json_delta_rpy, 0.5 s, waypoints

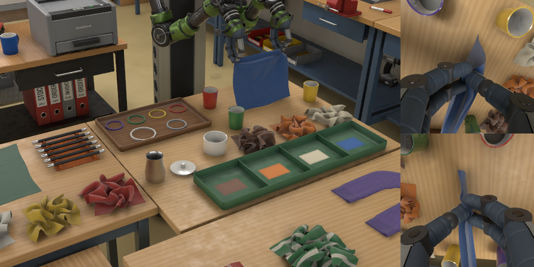R 519 40 205, 16 4 -99, -96 -21 -16, 0, tips 0 -5 145, 12 5 147, -12 6 145. L 472 256 204, 16 4 -99, 89 42 16, 0, tips 0 6 143, 12 -3 144, -12 -5 146. Base. Camera 2314 -736 1003, -81 29 -50, 32 95 1

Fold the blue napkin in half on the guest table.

{"right": {"position": {"x": -6.5, "y": -0.9, "z": 41.0}, "rotation": {"roll": 1.1, "pitch": -6.1, "yaw": 0.0}, "thumb": {"thumb_x": 0.0, "thumb_y": 19.9, "thumb_z": -11.2}, "index": {"index_x": 0.0, "index_y": -16.4, "index_z": -8.2}, "middle": {"middle_x": 0.0, "middle_y": -12.8, "middle_z": -5.9}}, "left": {"position": {"x": -6.5, "y": -0.6, "z": 41.0}, "rotation": {"roll": 1.1, "pitch": -6.1, "yaw": 1.2}, "thumb": {"thumb_x": 0.0, "thumb_y": -15.6, "thumb_z": -8.6}, "index": {"index_x": 0.0, "index_y": 8.8, "index_z": -4.8}, "middle": {"middle_x": 0.0, "middle_y": 14.4, "middle_z": -6.7}}}
